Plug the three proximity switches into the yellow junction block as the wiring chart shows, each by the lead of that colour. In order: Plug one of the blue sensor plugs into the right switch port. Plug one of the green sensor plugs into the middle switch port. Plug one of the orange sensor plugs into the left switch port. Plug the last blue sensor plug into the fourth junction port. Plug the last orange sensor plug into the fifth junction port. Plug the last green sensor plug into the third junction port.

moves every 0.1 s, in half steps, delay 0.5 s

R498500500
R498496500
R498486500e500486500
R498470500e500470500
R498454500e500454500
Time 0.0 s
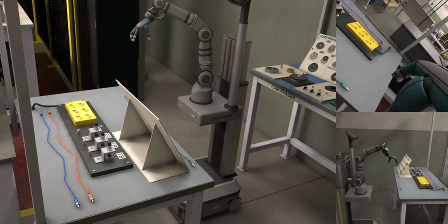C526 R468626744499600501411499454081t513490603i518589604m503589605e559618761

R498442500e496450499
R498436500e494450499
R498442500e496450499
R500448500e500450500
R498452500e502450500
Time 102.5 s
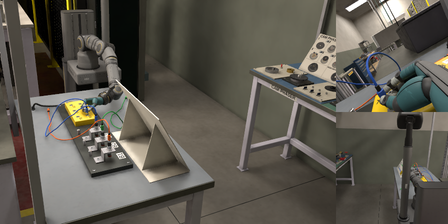C526 R411690637493522403400492505003t514531604i518548606m503545604e418645746

Rt498508497i499492497m500497500
Rt497503499i499495498m500499501
Rt496501500i499497499m500500501
R499510494
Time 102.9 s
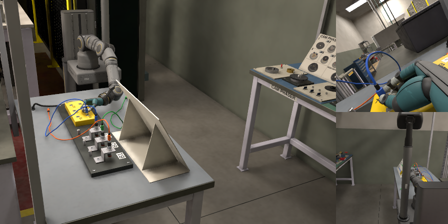C526 R411691637493522403400491505003t516532604i519548606m503545604e418647745

Ri500497499
hold
R501504494
R501500496
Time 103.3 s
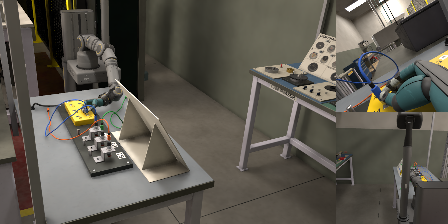C526 R411692637493522403400492505000t517535603i518543605m503544604e418647745

Rt495498500i500500499m500503500
R501500496t496492501i500507500m500508501
Rt498488501i500512500m500510500
Rt498488501i500512501m500511501
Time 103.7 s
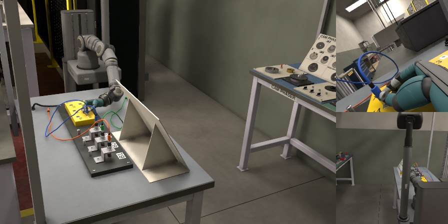C526 R412692637493522403400492505000t518535603i518544605m503544604e418647745

Ri500511501m500509501
Ri500504500m500507501
Rt500499500i500501500
R498498500500500498500i500499500m501500500
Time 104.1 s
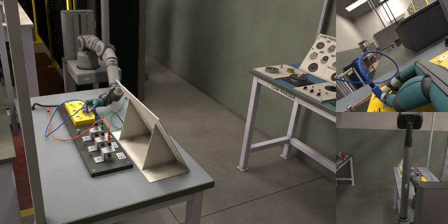C526 R412692637493522403400492505000t514533603i518545605m503546604e418647746

R499492496499500496500i500499500m500498500
R498486490500502492500
R497482486500502490500
R497482486500502490500m500499500
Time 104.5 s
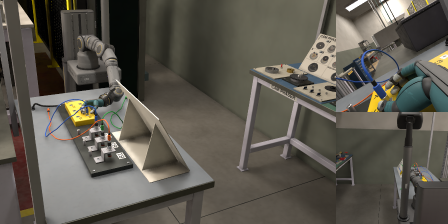C526 R412692637493522403400491505023t513522604i518558605m503558605e418647745

hold
R499494496
R498498498
hold
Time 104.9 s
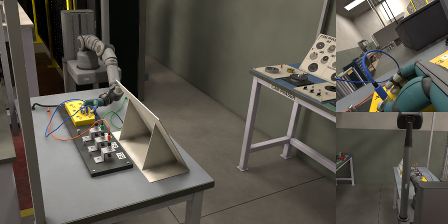C526 R412691636494522403400494505023t513522604i518557605m503558605e417647745

hold
hold
hold
R498500502
